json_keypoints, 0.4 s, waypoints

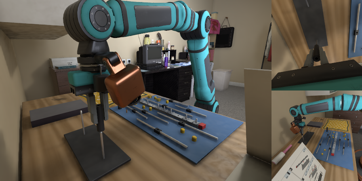R 906 -85 140, 0 0 -100, -97 24 0, 18. Base. Camera 1112 200 303, -75 -60 -27, -62 79 -3
{"arm": {"points": [906.4, -85.0, 260.3, 924.8, -89.8, 140.3, 887.5, -80.7, 140.4]}, "base": [0.0, 0.0, 0.000]}

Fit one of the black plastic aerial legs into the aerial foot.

{"arm": {"points": [905.9, -83.9, 247.7, 915.6, -86.2, 127.7, 896.2, -81.5, 127.7]}, "base": [0.0, 0.1, 0.000]}
